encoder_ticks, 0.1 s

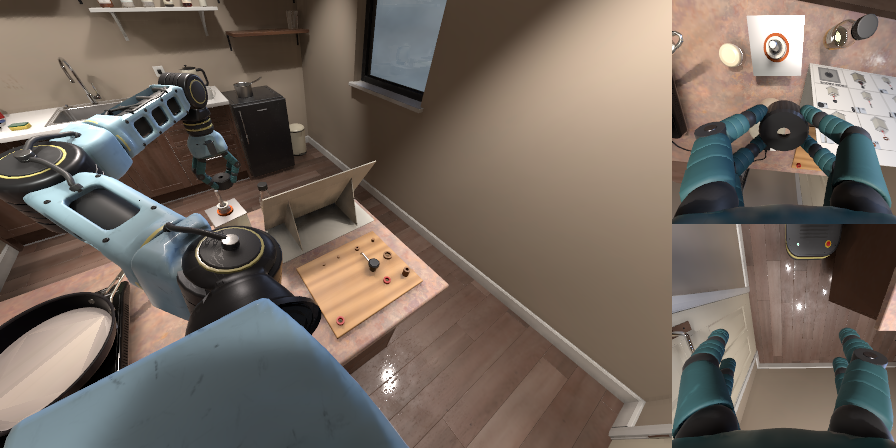R joints -31 147 32 94 -44 76 120, 485 -239 1285, 0 0 -100, 0 100 0, 112, tips 19 -66 131, 19 66 131, -19 66 131, -19 -66 131. L joints 78 131 -75 82 98 -97 141, 106 700 1224, 0 -1 -100, 99 14 0, 32, tips 19 24 130, 19 -25 131, -19 -25 130, -19 25 130. Torso joints 880. Base. Head 58 45. Camera 95 71 1582, 38 60 -71, 85 -53 0
1691,3716,2417,3118,1547,2916,3414,112,19,-66,131,19,66,131,-19,66,131,-19,-66,131,2930,3533,1192,2986,3161,949,3656,32,19,24,130,19,-25,131,-19,-25,130,-19,25,130,880,0,0,2048,2707,2559

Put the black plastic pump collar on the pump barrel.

1691,3715,2417,3118,1547,2916,3414,112,19,-66,131,19,66,131,-19,66,131,-19,-66,131,2920,3488,1171,2868,3149,972,3707,18,19,12,126,19,-3,123,-19,-3,123,-19,3,123,880,0,0,2048,2706,2559
